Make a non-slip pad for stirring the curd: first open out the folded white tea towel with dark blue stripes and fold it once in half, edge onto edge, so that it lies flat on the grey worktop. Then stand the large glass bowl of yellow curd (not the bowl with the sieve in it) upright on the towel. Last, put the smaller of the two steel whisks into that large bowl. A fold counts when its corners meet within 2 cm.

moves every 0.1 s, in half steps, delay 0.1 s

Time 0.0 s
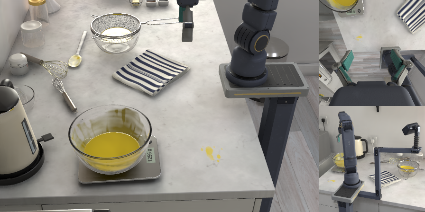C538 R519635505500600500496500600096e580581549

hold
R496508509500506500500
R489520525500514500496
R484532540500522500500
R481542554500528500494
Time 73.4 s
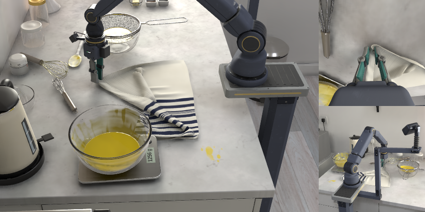C538 R449710563496600494550507586014e511609558

hold
R500502500500500500504
R501502502
R501504502
R501506502
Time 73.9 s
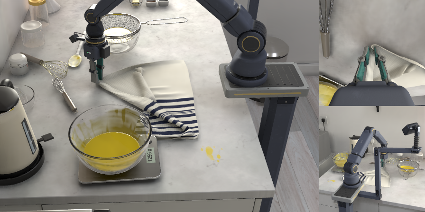C538 R449711563496600494550507586014e511609558

R502508499
R500508500
hold
hold
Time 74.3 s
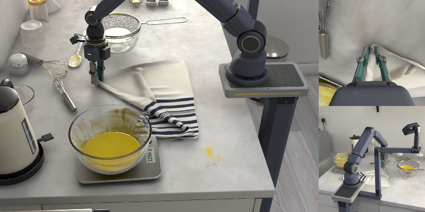C538 R449712563496600494550507586018e510610558

R500500500500500500491
hold
hold
hold
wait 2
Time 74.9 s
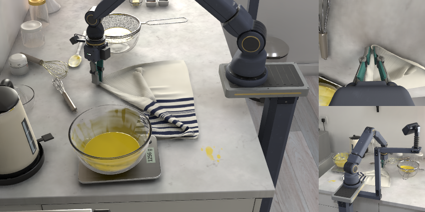C538 R449712563496600494550507586008e510610558

hold
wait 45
R509474499505508497500
R518448499509514495500
R527434502509518495500
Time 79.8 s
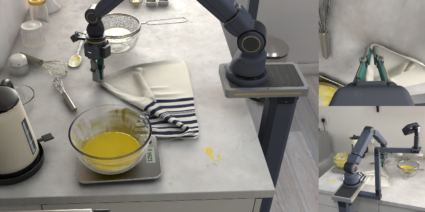C538 R451708563498600497554504584008e511609557

R535428507505522497500
R543428509503524498500
R548432510501524497500
R556438511499522498500
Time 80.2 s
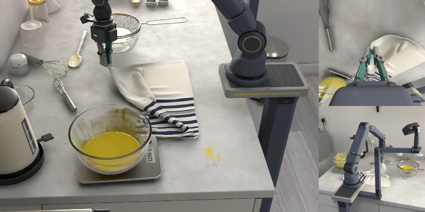C538 R459693565499600501567500574008e521599552

R562444514499522498500
R566452516501522497500
R569458521501520495500
R572466526502520492500
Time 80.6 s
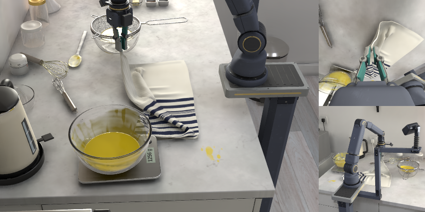C538 R473681568500600501579500562008e535589551

R574476530503520489500
R576488536503520489500
R576498541503518489500
R574510542504516488500
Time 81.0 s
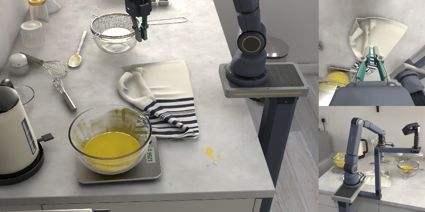C538 R489677575507600502587493549008e546585550

R573518543504516488500
R568530543504514488500
R562540544506514487500
R551546542506512487500
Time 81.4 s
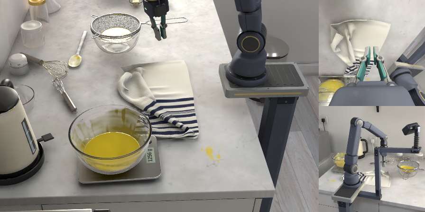C538 R505682585515599504591484539008e550583551

R540548539504510488500
R531548535505510490500
R523546530506510491500
R517540525505508492500
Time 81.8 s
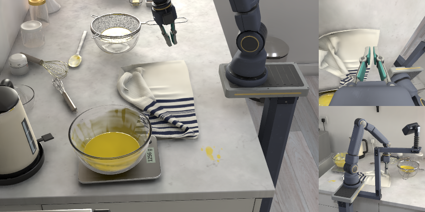C538 R513692593524597506592475530008e543586555

R513534518503506493500
R508520509502504496500
R502506503
hold
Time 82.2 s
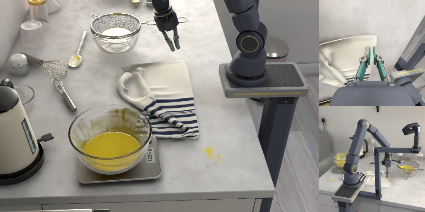C538 R516699596528596506592471526008e537589558

hold
R485494490498492504505
R467490480495484508507
R452486471492476510500
R443484464490472511511
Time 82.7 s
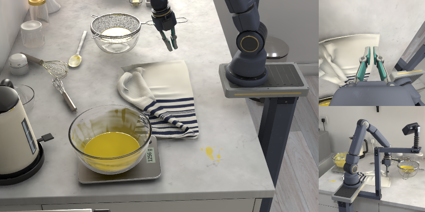C538 R512697594525597507591474532008e538589557

R438486463491470512500
R438492463489470513505
R442496465491468512500
R444502469493468511500
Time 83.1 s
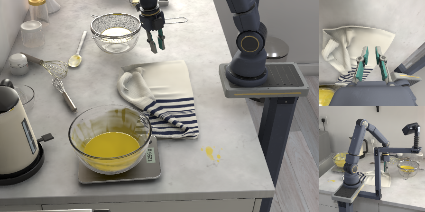C538 R499694586515599504584485553020e538588556

R445508470496468512500
R447514471496468512500
R448516473495468510500
R451514476495470510500
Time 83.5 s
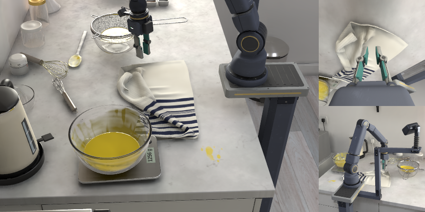C538 R487696579506600503569494572020e535590556

R460512480496478509500
R472508484497484507500
R485504490
hold
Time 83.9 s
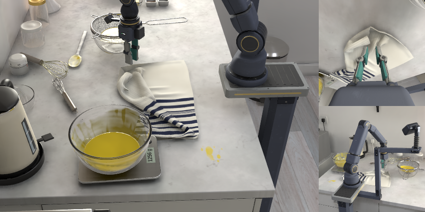C538 R478699575500600500555500584020e531592557

hold
hold
R501502497498512501500
R500502496494528501500
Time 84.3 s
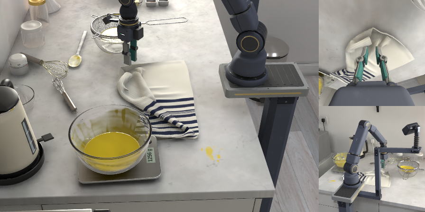C538 R477699574500600500555500583020e531592557

R499502491489542502500
R498504489488550503500
R497506488488552503500
R497504488488554503500
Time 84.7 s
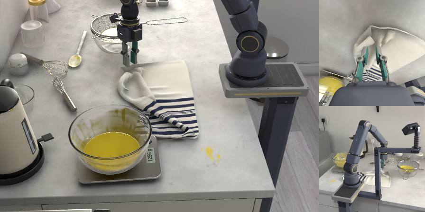C538 R477700572497600493579507561020e531592557

R497502488488556503500
R499502487488554503500
R498504489488554503500
R497504490485554502500
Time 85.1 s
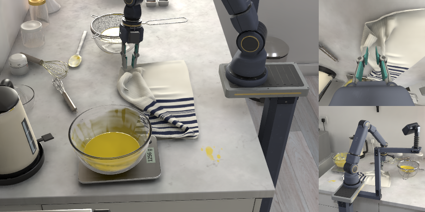C538 R477700569490599486597513522020e531592557

R495504489485554502500
R497504490488554503500
R498506489489550502500
R498506492489544502500
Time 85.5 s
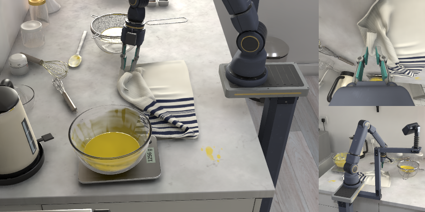C538 R476701567482597482597515480020e532592557

R497516495494528501500
R499524498497512502500
R501518497
R500506500500500500500
